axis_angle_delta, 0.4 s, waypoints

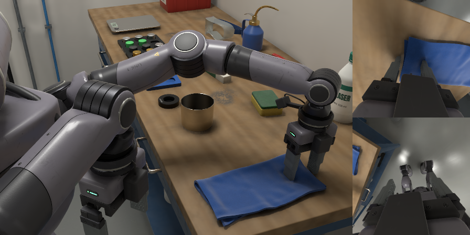R 339 34 1013, 0 0 -100, 0 -100 0, 94. L 547 432 896, -4 -2 -100, -66 -75 4, 55. Camera 604 -294 1464, -38 75 -53, 90 44 -2

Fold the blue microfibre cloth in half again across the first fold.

right position: 0.0 0.0 0.0
left position: -0.5 -0.5 -0.3; rotation: -0.59 0.81 -0.04 1.1; gripper: 0.8
